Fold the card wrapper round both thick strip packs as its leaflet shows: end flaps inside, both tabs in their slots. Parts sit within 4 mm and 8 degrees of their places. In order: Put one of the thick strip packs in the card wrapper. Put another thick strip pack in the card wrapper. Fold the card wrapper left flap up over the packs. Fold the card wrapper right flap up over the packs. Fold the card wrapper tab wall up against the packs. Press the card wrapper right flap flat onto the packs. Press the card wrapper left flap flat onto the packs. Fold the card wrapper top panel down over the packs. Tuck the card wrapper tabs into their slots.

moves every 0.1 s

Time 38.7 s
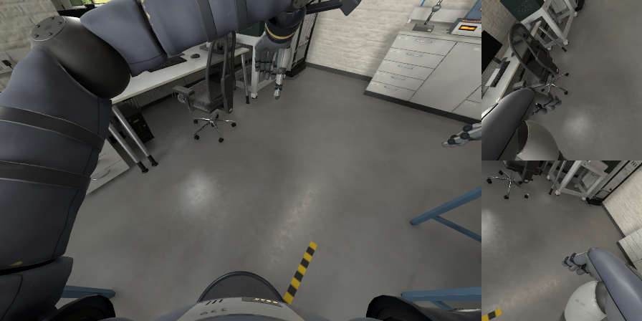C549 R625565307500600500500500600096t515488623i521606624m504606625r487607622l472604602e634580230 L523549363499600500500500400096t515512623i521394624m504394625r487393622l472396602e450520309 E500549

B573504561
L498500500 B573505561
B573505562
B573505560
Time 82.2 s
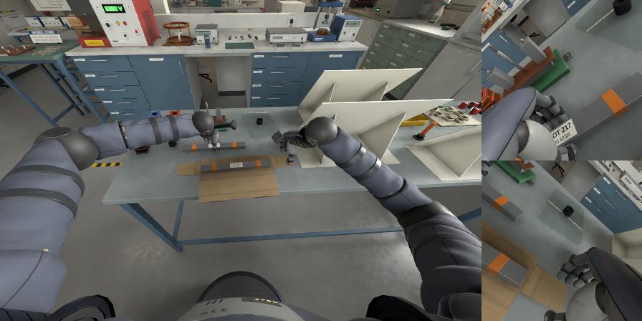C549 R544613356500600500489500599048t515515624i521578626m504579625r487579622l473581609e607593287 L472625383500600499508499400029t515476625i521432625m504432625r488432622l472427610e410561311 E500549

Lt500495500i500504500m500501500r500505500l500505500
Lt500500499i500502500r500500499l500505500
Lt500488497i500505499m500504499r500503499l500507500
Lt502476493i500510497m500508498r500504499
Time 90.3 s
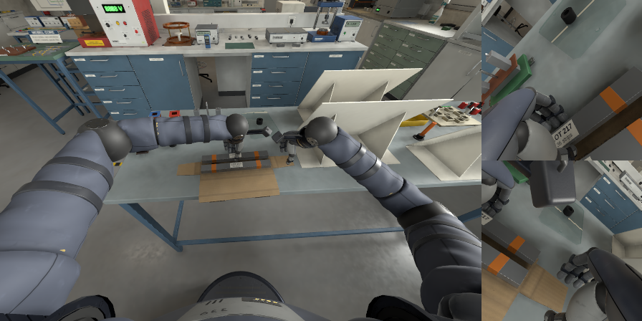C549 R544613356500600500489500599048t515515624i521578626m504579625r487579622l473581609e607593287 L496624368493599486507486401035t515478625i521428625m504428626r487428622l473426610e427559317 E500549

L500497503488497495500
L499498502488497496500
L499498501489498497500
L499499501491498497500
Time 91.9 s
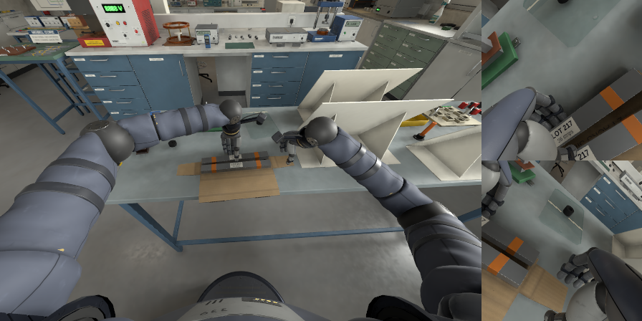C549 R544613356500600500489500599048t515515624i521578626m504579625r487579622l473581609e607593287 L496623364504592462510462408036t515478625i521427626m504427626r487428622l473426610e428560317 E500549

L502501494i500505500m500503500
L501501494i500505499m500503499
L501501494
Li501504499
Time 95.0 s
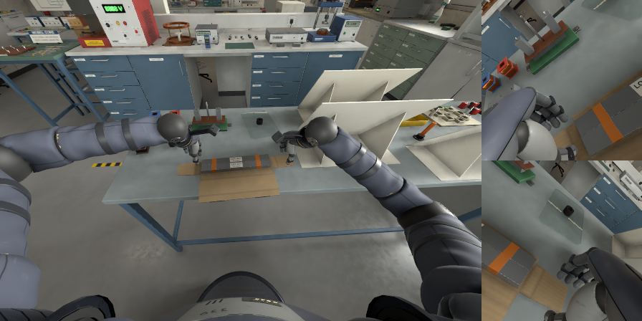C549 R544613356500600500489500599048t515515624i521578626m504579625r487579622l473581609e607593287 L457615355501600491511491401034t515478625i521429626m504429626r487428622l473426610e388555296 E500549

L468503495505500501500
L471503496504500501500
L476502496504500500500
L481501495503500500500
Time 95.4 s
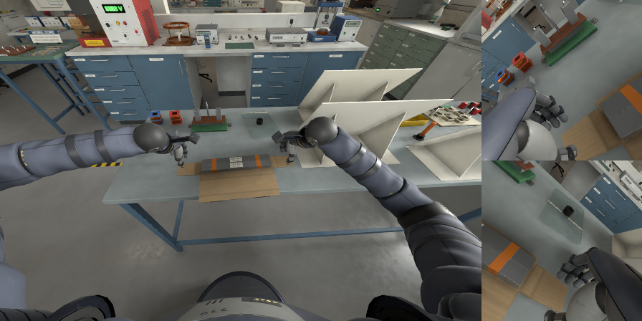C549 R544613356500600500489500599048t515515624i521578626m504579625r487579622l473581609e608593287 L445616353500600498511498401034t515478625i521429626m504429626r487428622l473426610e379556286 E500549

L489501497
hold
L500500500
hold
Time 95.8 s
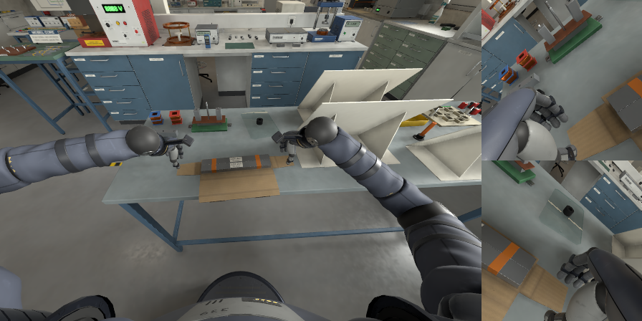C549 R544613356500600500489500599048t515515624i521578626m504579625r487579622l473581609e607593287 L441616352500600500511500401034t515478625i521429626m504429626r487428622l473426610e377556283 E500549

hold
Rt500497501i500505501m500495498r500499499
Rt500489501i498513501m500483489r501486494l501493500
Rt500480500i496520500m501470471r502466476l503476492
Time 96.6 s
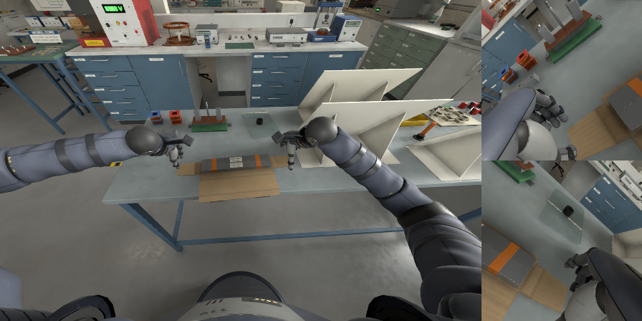C549 R544613356500600500489500599072t515488623i515606624m506544577r490539571l478538564e607593287 L441616352500600500511500401034t515478625i521429626m504429626r487428622l473426610e377556283 E500549

Rl500501493
Rt500503501i500496501r500501496l501500497
R502503502t500512501i500488502m500500499
R505506505t500515500i500488501
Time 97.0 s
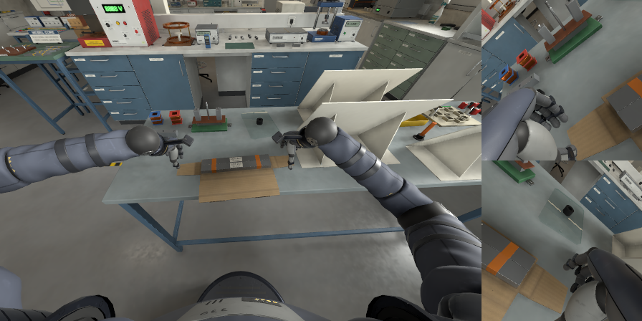C549 R544614357500600500489500599060t515496625i515597625m506544575r491540567l479539560e608593287 L441616352500600500511500401034t515478625i521429626m504429626r487428622l473426610e377556283 E500549

R508508507t500512499i500486495
R509509508t500509494i500488489
R510510508t500506493i500494492
R510510508i500498495
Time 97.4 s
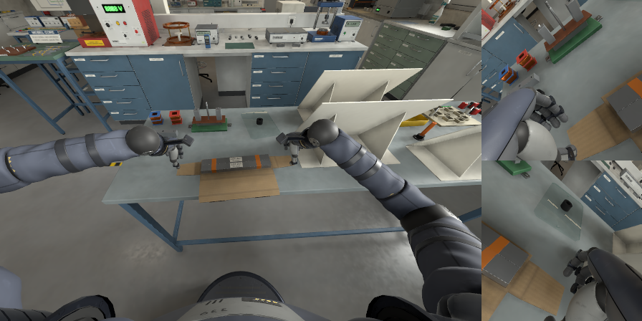C549 R548618360500600500489500599040t515508618i515584616m506544574r491540567l479539559e609594285 L441616352500600500511500401034t515478625i521429626m504429626r487428622l473426610e377556283 E500549

R510511508t500503494
R510511508t500503499i500496499r499500499
R509508507t498501498i500500499
R507505505t500500499
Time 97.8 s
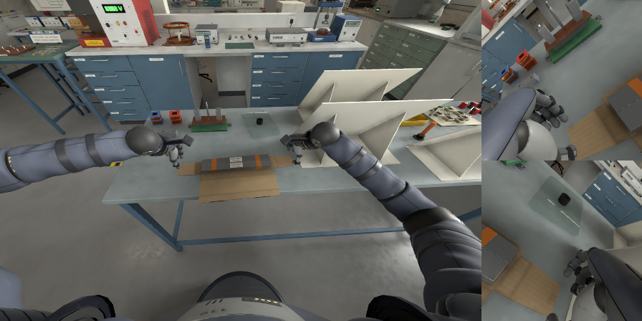C549 R552622364500600500489500599037t514511615i515582615m506544574r490540566l479539559e610594283 L441616352500600500511500401034t515478625i521429626m504429626r487428622l473426610e377556283 E500549

R504503502
hold
hold
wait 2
R500503500t500501500i500498500
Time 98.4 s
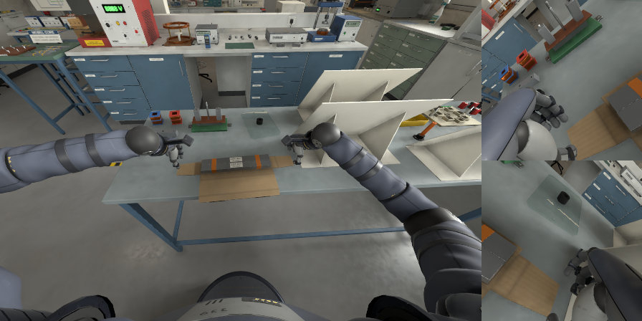C549 R553623364500600500489500599038t515511614i515583615m506544574r490540566l479539559e610594283 L441616352500600500511500401034t515478625i521429626m504429626r487428622l473426610e377556283 E500549

R500507500t500505500i500494500m500500499r500500499l500501499
R500509500t500501500i500498500m500499500r501500500l500501500
R501509499t500505499i500496499m500500499r500501499l500500499
R501509499t501507499i501493498m500500497r500500497l500500497
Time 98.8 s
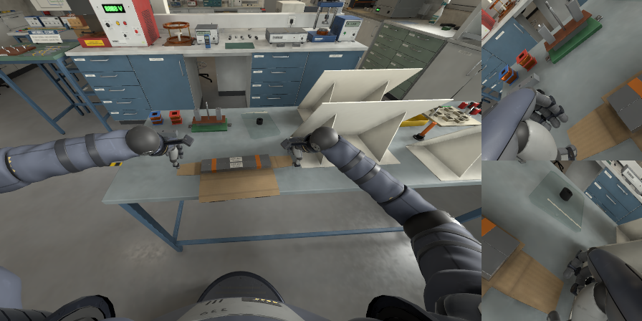C549 R553627364500600500489500599032t515515614i515579614m506544573r490540565l479539559e610596282 L441616352500600500511500401034t515478625i521429626m504429626r487428622l473426610e377556283 E500549

R501508499t501509499i501492498m500500497l501500497
R500505500t501506498m500500497r500500497
Rt499494499i499507500m500500503r500500503l500500503
Rt499491498i499509499r500500502
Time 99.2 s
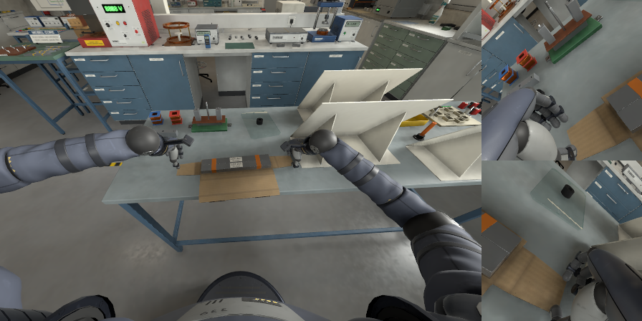C549 R553628364500600500489500599027t516518612i516576613m506544572r490540564l479539558e610597281 L441616352500600500511500401034t515478625i521429626m504429626r487428622l473426610e377556283 E500549

Rr500500502l500500502
Rr500500501l500500501
Ri500501500
R500501500
hold
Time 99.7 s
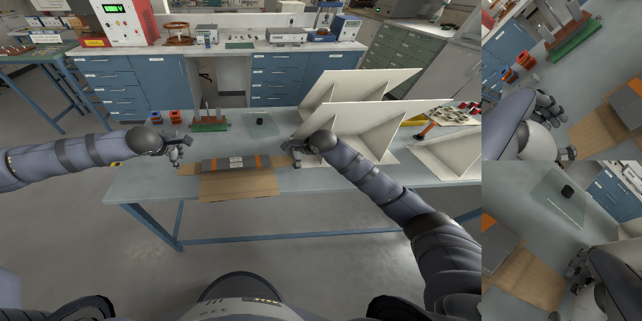C549 R553628364500600500489500599035t515512611i515581612m506544574r490540566l478539559e610597281 L441616352500600500511500401034t515478625i521429626m504429626r487428622l473426610e377556283 E500549

R500502499
hold
R500501500
R500501500
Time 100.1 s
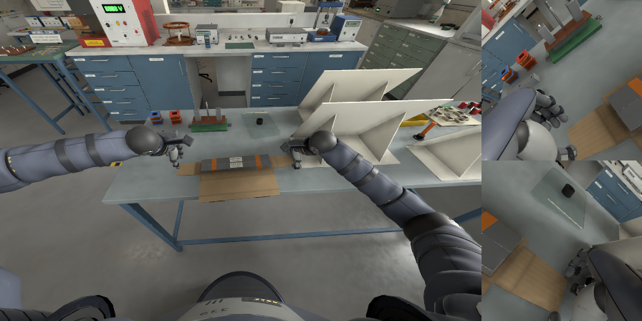C549 R553629364500600500489500599035t515512611i515581612m506544574r490540566l478539559e610597281 L441616352500600500511500401034t515478625i521429626m504429626r487428622l473426610e377556283 E500549

R500502500
hold
R500501500
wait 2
R500503500t501508496i501492496
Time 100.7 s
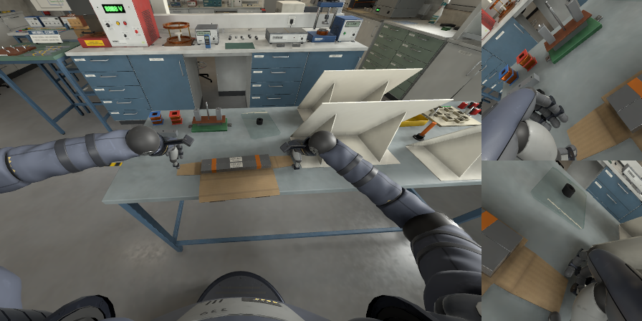C549 R553630364500600500489500599035t515512611i515581612m506544574r490540566l478539559e610597281 L441616352500600500511500401034t515478625i521429626m504429626r487428622l473426610e377556283 E500549

R500504500t501505499i500498500
Rt500503500i500497500m500500498r500501498l501500498
Rt500502500i500499500m500500497r500500497
R501503500l501500497
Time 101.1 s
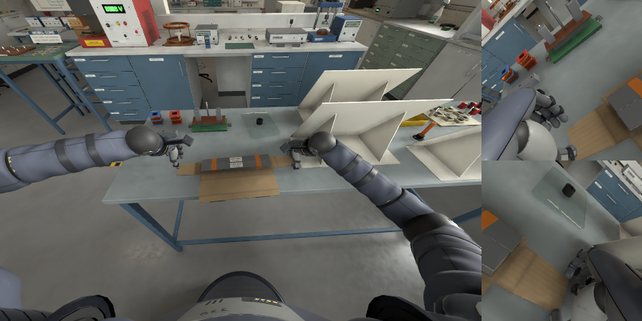C549 R553630364500600500489500599030t515515609i516578610m506544572r490540564l479539558e610597281 L441616352500600500511500401034t515478625i521429626m504429626r487428622l473426610e377556284 E500549

Rm500500497r500500497 L500500501
Ri500498499m500500497r500500497l500500498
hold
Rm500500497r500501498l500501498
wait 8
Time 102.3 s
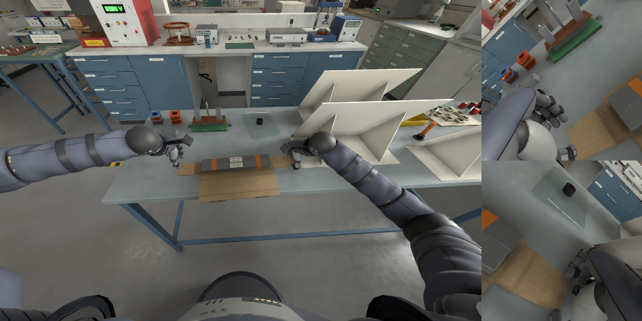C549 R553630364500600500489500599031t516515609i516578609m506544567r490541560l479540554e610597281 L441616353500600500511500401034t515478625i521429626m504429626r487428622l473426610e377556284 E500549

R499500499500500498500
R499498499500500496500
R498497499500500495500t500502499m500500499r499501499l500500499
R498495499501500494500
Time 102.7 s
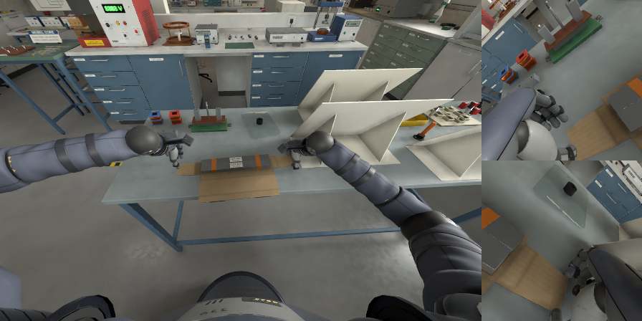C549 R553630364505600500489501599030t515516609i516578609m506544567r490541560l479540554e609597282 L441616352500600499511500401034t515478625i521429626m504429626r487428622l473426610e377556283 E500549

R498494499501500493500
R497493499501500491500
R497492499501499490500
R497492500501499489500
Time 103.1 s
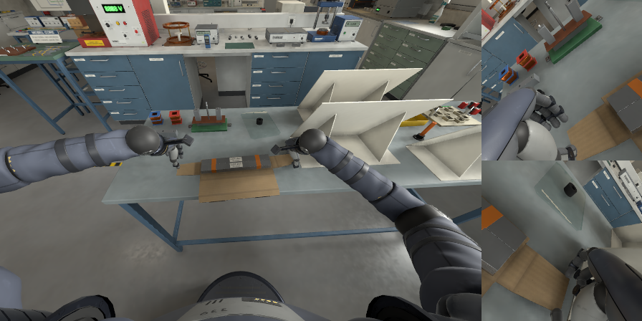C549 R553627363518598502489500599030t515516608i515579609m506544566r490542559l478540553e606596286 L441616352500600500511500401034t515478625i521429626m504429626r487428622l473426610e377556283 E500549

R496492500501500488500
R496492500501500488500
R496493500501500490500
R497494499501500492500
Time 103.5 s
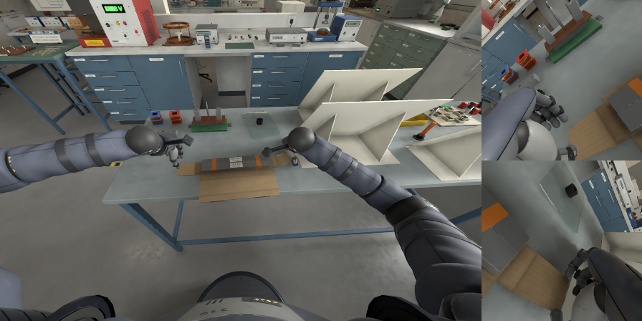C549 R552624364533594503489501599030t515516608i516578609m506544566r490542559l478540553e602594291 L441616353500600500511500401034t515478625i521429626m504429626r487428622l473426610e377556283 E500549

R498496499501500495500
R499499500500500498500
hold
hold
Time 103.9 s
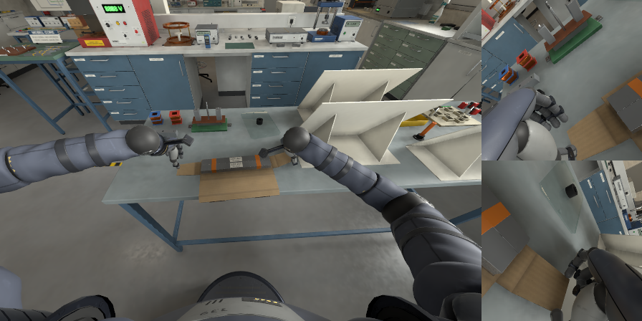C549 R552622364539592504489501599030t515516608i516578609m506544566r490542559l478540553e601594292 L441616353500600500511500401034t515478625i521429626m504429626r487428622l473426610e377556283 E500549

R498497500500500496500
R497494500501500492500
R495492499502500489500
R493492498502500487500
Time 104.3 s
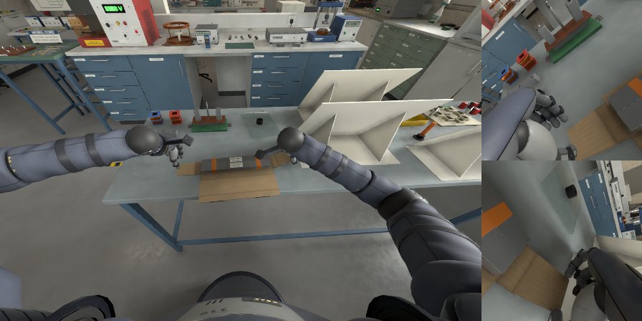C549 R551621364546589505489500599030t515515608i516578609m506544566r490542559l478540553e598593295 L441616353500600500511500401034t515478625i521429626m504429626r487428622l473426610e377556283 E500549

R492492499501500485500
R492492499501500484500
R491492499502500485500t500501500i500499499
R492493499502500485500t500498500i500502499m500500503r500499502l501500502
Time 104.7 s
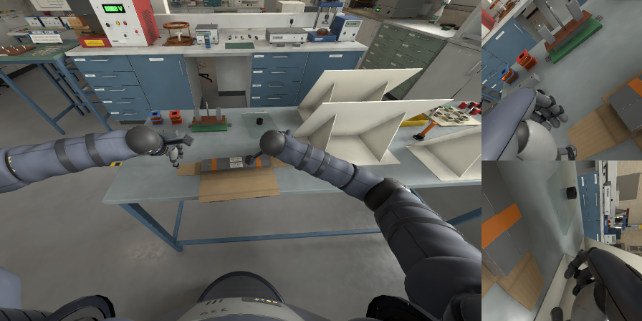C549 R548616363567574507489500599027t515517608i516576609m506544566r490542559l478540553e590591301 L441616353500600500511500401034t515478625i521429626m504429626r487428622l473426610e377556283 E500549

R495496500501500491500t501502499i501495499m500500508r500499507l501499506
R499499500500500497500
hold
Rt500505499i500497500
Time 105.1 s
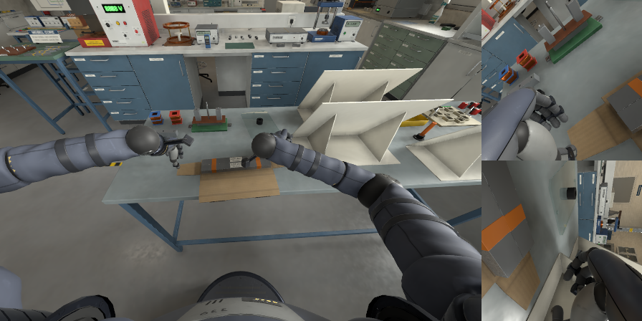C549 R547615363573568508489500599023t516519607i517571608m506544574r490541565l479539559e588590303 L441616353500600500511500401034t515478625i521429626m504429626r487428622l473426610e377556283 E500549

hold
Rt501503500
Rt501502500
R501500500500500502500t500492502i499509501
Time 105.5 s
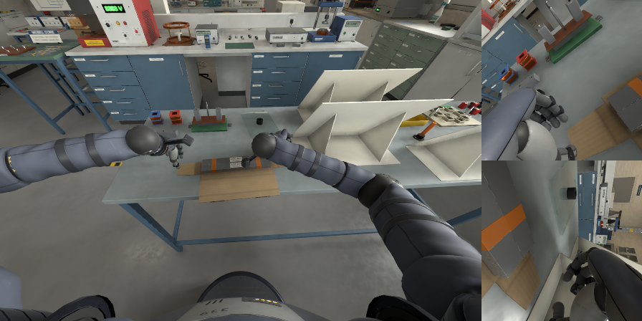C549 R547615363573568508489500599018t517523607i517570608m506544574r490541566l479539559e588590303 L441616353500600500511500401034t515478625i521429626m504429626r487428622l473426610e377556283 E500549

R502500500500500505500t498489505i498512506
R504501500499500508500
R506502501499500511500i499505503
R506503501499500513500t499497502
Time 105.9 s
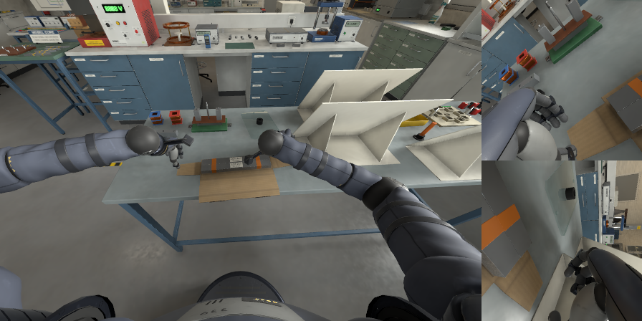C549 R548616363566574507489500599034t515513611i515582613m506544574r490541566l479539559e591591300 L441616353500600500511500401034t515478625i521429626m504429626r487428622l473426610e377556283 E500549

R506504501499500514500
R507505501498500515500
R507508502498500516500
R507509502498500517500
